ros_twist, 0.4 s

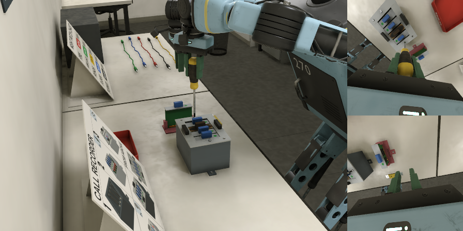R 464 -289 200, 0 0 -100, 1 -100 0, 24. L 478 -66 262, 0 -1 -100, 64 -77 1, 29. Base. Camera 794 965 702, -20 -85 -48, -97 25 -4

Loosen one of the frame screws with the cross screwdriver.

right_twist: {linear: {x: 0.000, y: 0.000, z: 0.000}, angular: {x: 0.00, y: 0.00, z: 0.00}}
right_gripper: {position: 0.024}
left_twist: {linear: {x: 0.000, y: 0.000, z: 0.007}, angular: {x: 0.00, y: 0.00, z: 0.00}}
left_gripper: {position: 0.000}
cmd_vel: {linear: {x: 0.000, y: 0.000}, angular: {z: 0.000}}
